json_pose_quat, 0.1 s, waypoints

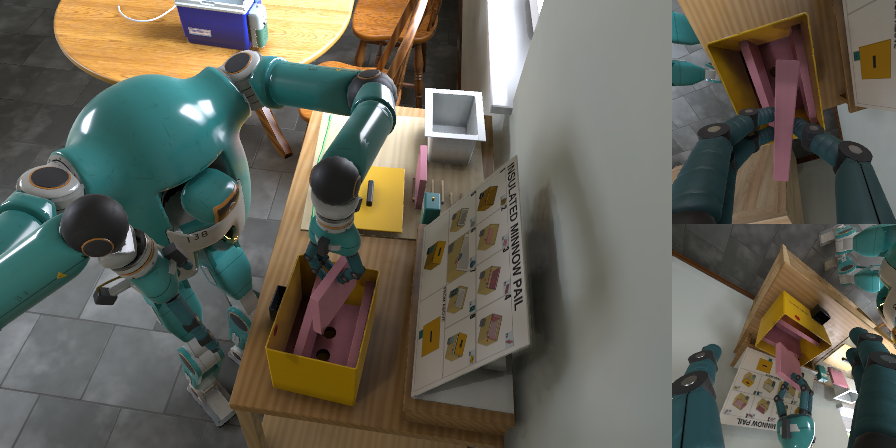R 404 -206 1223, 11 29 -95, -94 35 0, 126, tips 0 -75 146, 12 74 147, -12 74 147. L 477 26 1124, 0 0 -100, 98 19 0, 12, tips 0 15 145, 12 -14 146, -12 -14 146. Base. Camera 856 -391 1942, -43 47 -77, 74 67 0
{"right": {"position": [0.404, -0.206, 1.223], "rotation": [0.130, -0.565, 0.810, 0.090], "gripper": 0.126, "thumb": [0.000, -0.075, 0.146], "index": [0.012, 0.074, 0.147], "middle": [-0.012, 0.074, 0.147]}, "left": {"position": [0.477, 0.026, 1.124], "rotation": [0.000, 0.635, 0.773, 0.000], "gripper": 0.012, "thumb": [0.000, 0.015, 0.145], "index": [0.012, -0.014, 0.146], "middle": [-0.012, -0.014, 0.146]}, "base": [0.000, 0.000, 0.000]}

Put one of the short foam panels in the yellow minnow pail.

{"right": {"position": [0.403, -0.206, 1.223]}, "left": {"position": [0.477, 0.026, 1.109], "rotation": [0.027, 0.642, 0.766, -0.026], "gripper": 0.000, "thumb": [0.000, -0.006, 0.135], "index": [0.012, 0.002, 0.139], "middle": [-0.012, 0.002, 0.140]}, "base": [0.000, 0.000, 0.001]}
